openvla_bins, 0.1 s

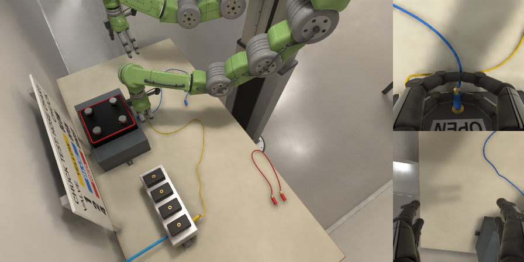R -321 -386 1043, -1 51 86, 65 66 -38, 126, tips 18 -74 147, 18 74 147, -18 74 147, -18 -74 147. L -228 -67 1033, -1 51 86, 46 77 -45, 0, tips 18 8 131, 18 -4 131, -18 -14 130, -18 10 129. Base. Camera 895, 1 -51 -86

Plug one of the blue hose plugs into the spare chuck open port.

128 128 128 128 128 128 255 128 128 128 128 128 128 128 128 128 128 128 128 128 128 128 128 128 128 0 128 128 128 128 128 128 128 128 128 128 128 128 128 128 128
